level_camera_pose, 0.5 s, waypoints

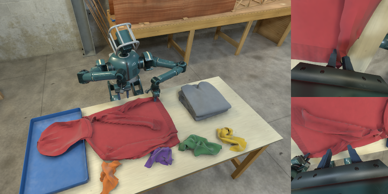R -160 902 918, 0 100 0, -95 0 -31, 50. L 82 1121 1113, 0 100 0, -30 0 95, 17. Base. Camera 1938, 0 70 71, 100 0 0
R460725479500600500405500469050 L520780528500600500470500595017 B500500500

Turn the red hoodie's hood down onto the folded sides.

R460725479500600501405500468050 L521781527499600500470500595004
